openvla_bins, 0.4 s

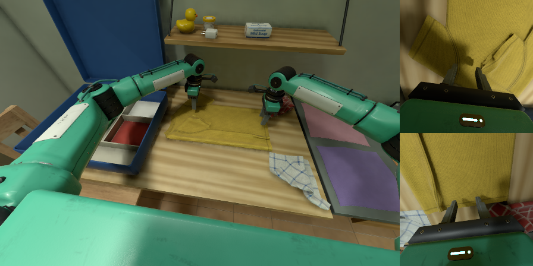R 299 -69 700, 0 62 79, 15 -78 61, 45. L -25 -154 775, 0 62 78, -15 77 -62, 45. Base. Head 9 52. Camera 561, 0 -62 -79

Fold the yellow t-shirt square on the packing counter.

128 128 127 128 128 128 105 128 128 127 128 128 128 105 136 128 128 128 128
